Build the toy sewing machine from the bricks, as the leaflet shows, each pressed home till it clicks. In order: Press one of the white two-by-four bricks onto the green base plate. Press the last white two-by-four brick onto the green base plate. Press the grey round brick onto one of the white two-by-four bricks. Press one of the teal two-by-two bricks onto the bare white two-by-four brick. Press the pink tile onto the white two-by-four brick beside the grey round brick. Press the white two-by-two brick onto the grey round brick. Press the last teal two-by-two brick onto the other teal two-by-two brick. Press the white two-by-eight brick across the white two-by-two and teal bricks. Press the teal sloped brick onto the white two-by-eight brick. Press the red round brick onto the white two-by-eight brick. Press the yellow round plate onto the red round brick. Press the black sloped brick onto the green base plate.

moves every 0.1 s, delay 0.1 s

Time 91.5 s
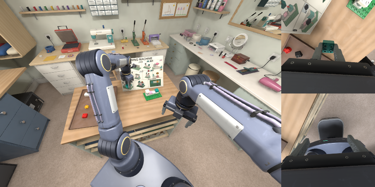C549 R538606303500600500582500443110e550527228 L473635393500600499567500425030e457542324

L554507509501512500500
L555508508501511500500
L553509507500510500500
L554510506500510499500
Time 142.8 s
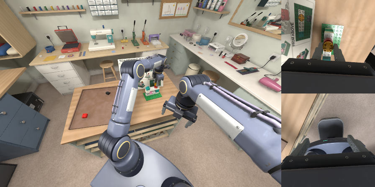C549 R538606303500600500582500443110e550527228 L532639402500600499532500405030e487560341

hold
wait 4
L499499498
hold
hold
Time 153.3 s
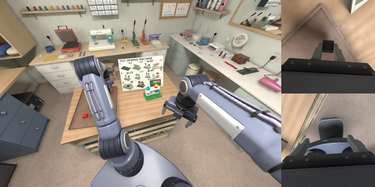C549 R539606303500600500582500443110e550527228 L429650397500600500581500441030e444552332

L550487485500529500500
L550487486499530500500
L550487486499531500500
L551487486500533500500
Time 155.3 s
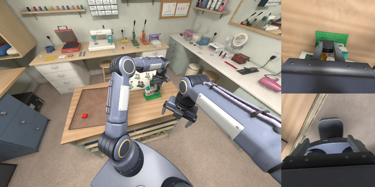C549 R538606303500600500582500443110e550527228 L534638388500600499405499468030e476555339

L504506500
L501504499
hold
hold
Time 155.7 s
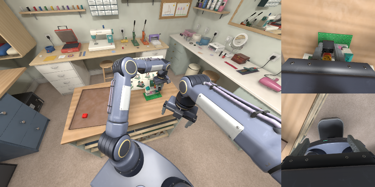C549 R538606303500600500582500443110e550527228 L536641389500600500405500469030e478557341

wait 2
L500508500
L500519500
L499528501
L499531501
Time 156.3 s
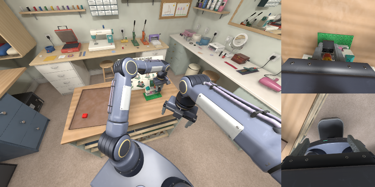C549 R538606303500600500582500443110e550527228 L536645389500600500405500469030e479559342

L499528501
L499522500
L499515500
L499511500
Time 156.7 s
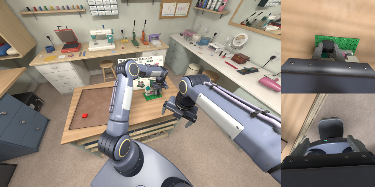C549 R538606303500600500582500443110e550527228 L535657390500600500405500469030e481564345

L500508499
L500506499
L500503499
L500501499
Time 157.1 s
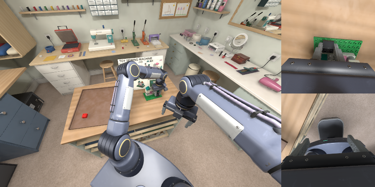C549 R538606303500600500582500443110e550527228 L535661390500600500405500469030e481566347

hold
hold
L499499499
hold
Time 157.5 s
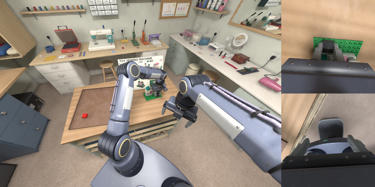C549 R538606303500600500582500443110e550527228 L535662390500600500405500469030e481566347

L500499499
hold
L500501499
L500504499
L500505499
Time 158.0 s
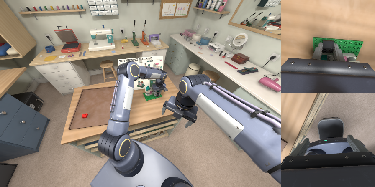C549 R538606303500600500582500443110e550527228 L535662390500600500405500469030e481566347

L500504500500498501500
L499502500500499500500
L498500498500503500500
hold
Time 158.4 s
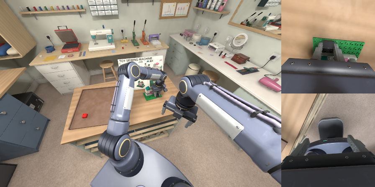C549 R538606303500600500582500443110e550527228 L535664391500600500405500468030e482567347

L500500497500498500500
L502500498
L502500499500502500500
L501501500
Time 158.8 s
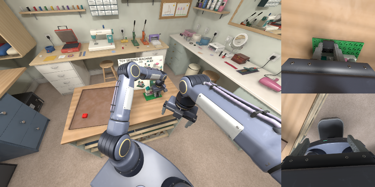C549 R538606303500600500582500443110e550527228 L535664390500600500405500468030e482567347

L500503500
L499505500500499500500
L499508499
L499509499
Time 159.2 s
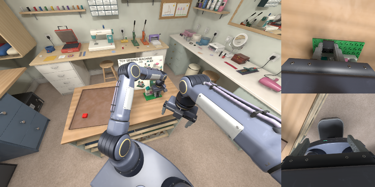C549 R538606303500600500582500443110e550527228 L535665391500600500405500470030e482568348

hold
hold
L499503499
L500500499500499500515
L500499499
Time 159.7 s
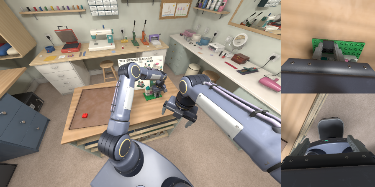C549 R538606303500600500582500443110e550527228 L535665391500600500405500470030e482568348

hold
hold
hold
hold
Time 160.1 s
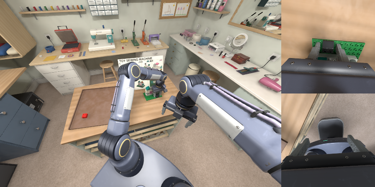C549 R538606303500600500582500443110e550527228 L535665391500600500405500469045e482568348

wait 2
L500489499
L499477500
L499462499
L500451499
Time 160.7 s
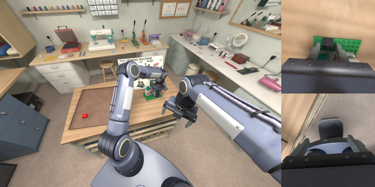C549 R538606303500600500582500443110e550527228 L535659391500600500405500469045e481565346

L501445499
L499447499500500500540
L489450495500500500540
L478456489500500500540
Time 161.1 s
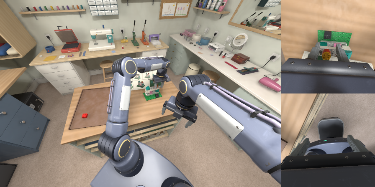C549 R538606303500600500582500443110e550527228 L534636391500600500405500469045e478557341

L464467484500500500540
L454479481500500500540
L449488480499500500536
L448489479
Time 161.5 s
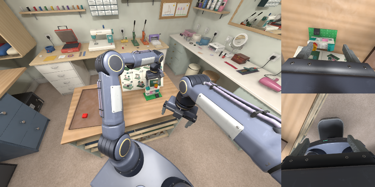C549 R538606303500600500582500443110e550527228 L518624384501600500405501469086e466547331

L452489479
L456490479500500501500
L465492483
L476494489
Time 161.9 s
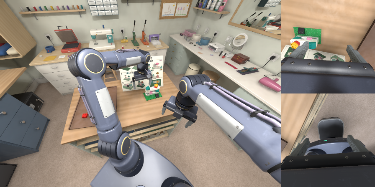C549 R538606303500600500582500443110e550527228 L498620376500600500405500469110e453538318

L488497495
hold
hold
hold
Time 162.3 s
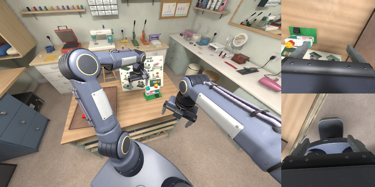C549 R538606303500600500582500443110e550527228 L493619374500600500405500469110e450537313

hold
hold
hold
hold
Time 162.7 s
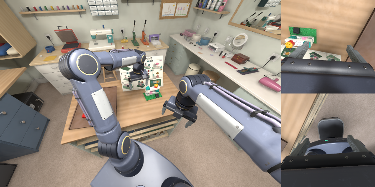C549 R538606303500600500582500443110e550527228 L493619374500600500405500469110e450537313

hold
hold
hold
hold
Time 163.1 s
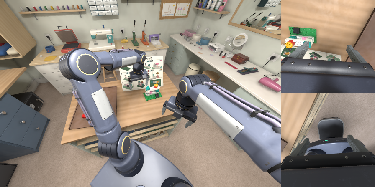C549 R538606303500600500582500443110e550527228 L493619374500600500405500469110e450537313

done
